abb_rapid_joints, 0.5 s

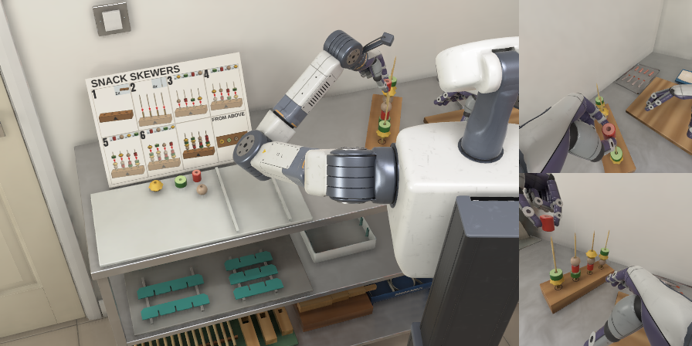R joints 74 56 -85 115 -117 36 -124, 535 -93 153, -3 48 -88, 94 32 14, 96, tips 15 -12 123, 21 106 124, 4 106 125, -13 107 122, -28 104 102. L joints 52 36 -34 113 61 -82 51, 551 88 248, -9 -49 -86, -98 19 -1, 8, tips 15 -31 124, 15 -64 125, 7 -44 64, -10 -42 58, -22 -41 52. Torso joints 729. Base. Camera -840 372 1261, 72 3 -69, 2 -100 -1
T_ROB_R: MoveAbsJ [74.0,56.1,-84.5,115.3,-117.4,36.3,-123.7], vmax, fine, tool0;
T_ROB_R: g_MoveTo 96.0;
T_ROB_R: Set_thumb [15.0,-12.0,123.1];
T_ROB_R: Set_index [21.1,105.7,124.2];
T_ROB_R: Set_middle [4.0,106.2,125.3];
T_ROB_R: Set_ring [-12.5,106.7,121.6];
T_ROB_R: Set_little [-28.1,104.4,102.2];
T_ROB_L: MoveAbsJ [51.8,35.6,-33.6,112.7,61.5,-81.6,51.3], vmax, fine, tool0;
T_ROB_L: g_MoveTo 8.2;
T_ROB_L: Set_thumb [15.1,-31.1,124.5];
T_ROB_L: Set_index [15.1,-64.2,125.2];
T_ROB_L: Set_middle [6.9,-44.3,64.4];
T_ROB_L: Set_ring [-10.2,-41.6,57.8];
T_ROB_L: Set_little [-21.5,-41.1,52.3];
Set_torso [729.3];
Set_base [0.0,0.0,0.0];

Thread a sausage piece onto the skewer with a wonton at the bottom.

T_ROB_L: MoveAbsJ [51.4,34.5,-34.7,113.1,59.8,-81.3,52.4], vmax, fine, tool0;
T_ROB_L: g_MoveTo 0.0;
T_ROB_L: Set_thumb [15.9,-39.0,122.5];
T_ROB_L: Set_index [16.1,-56.9,123.2];
T_ROB_L: Set_middle [6.9,-44.4,64.5];
T_ROB_L: Set_ring [-10.4,-41.7,57.7];
T_ROB_L: Set_little [-21.0,-40.6,52.5];
Set_base [-0.1,-0.2,0.0];
